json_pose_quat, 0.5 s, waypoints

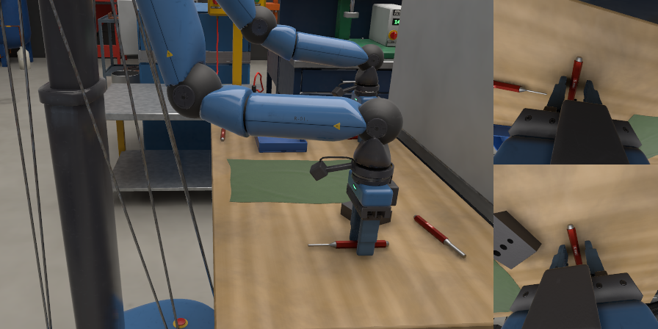R 481 -351 12, 0 0 -100, 5 -100 0, 36. L 615 232 12, 0 0 -100, 9 -100 0, 36. Base. Camera 256 -1081 460, 2 92 -38, 100 -1 2
{"right": {"position": [0.481, -0.351, 0.012], "rotation": [0.002, -1.000, -0.027, 0.001], "gripper": 0.036}, "left": {"position": [0.615, 0.232, 0.012], "rotation": [0.001, 0.999, 0.047, -0.001], "gripper": 0.036}, "base": [0.000, 0.000, 0.000]}

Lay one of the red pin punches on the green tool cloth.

{"right": {"position": [0.481, -0.350, 0.013], "rotation": [0.002, -1.000, -0.028, 0.000], "gripper": 0.000}, "left": {"position": [0.614, 0.233, 0.013], "rotation": [-0.004, 0.999, 0.047, -0.001], "gripper": 0.000}}
